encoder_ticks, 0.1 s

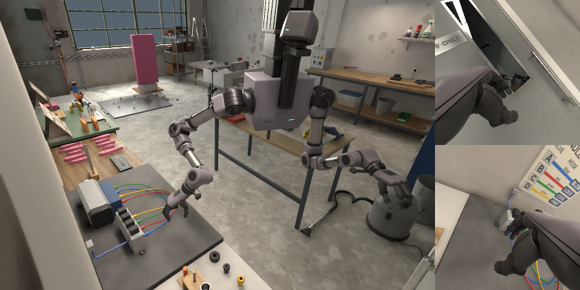R joints -44 47 121 -1 -84 120, 226 -522 162, 5 0 -100, 5 -100 0, 60, tips 15 9 124, 24 85 126, 5 85 126, -11 40 66, -27 38 59. L joints 0 1 128 0 -50 0, 540 276 384, 66 2 -75, -75 1 -66, 38, tips 15 -21 125, 23 -73 125, 5 -73 125, -11 -40 66, -27 -38 59. Torso joints 638. Base. Camera 1057 -501 989, -86 17 -48, 19 98 1
1547,2587,3426,2033,1094,3417,60,15,9,124,24,85,126,5,85,126,-11,40,66,-27,38,59,2048,2061,3501,2048,1482,2048,38,15,-21,125,23,-73,125,5,-73,125,-11,-40,66,-27,-38,59,638,0,0,2048

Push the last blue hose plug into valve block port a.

1542,2569,3432,2002,1127,3370,60,15,10,124,24,84,126,5,85,126,-12,40,66,-27,38,60,2048,2060,3501,2048,1482,2048,38,15,-21,125,22,-73,125,5,-73,125,-11,-40,66,-27,-38,59,638,0,0,2048
